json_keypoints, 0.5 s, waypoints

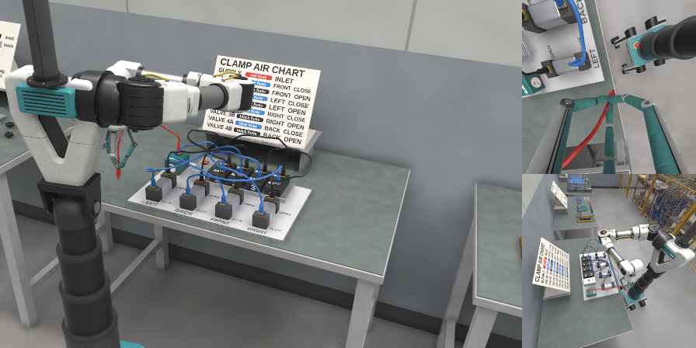R 321 14 998, 8 8 -99, -61 79 1, 2, tips 0 -7 201, 5 3 199, -8 6 201. Base. Camera -1053 -671 1803, 86 14 -48, 18 -98 5
{"arm": {"points": [311.4, 4.7, 1117.5, 327.7, 5.3, 998.1, 314.0, 23.1, 998.4], "thumb": [0.0, -7.3, 200.5], "index": [5.2, 2.5, 199.2], "middle": [-8.0, 5.8, 200.6]}, "base": [0.0, 0.0, 0.000]}

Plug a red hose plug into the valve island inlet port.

{"arm": {"points": [427.6, -71.2, 1253.2, 447.3, -59.1, 1135.0, 428.3, -52.9, 1134.1], "thumb": [0.0, 3.6, 196.2], "index": [-4.2, -2.1, 195.1], "middle": [4.9, -3.0, 195.2]}, "base": [0.1, 0.0, 0.000]}
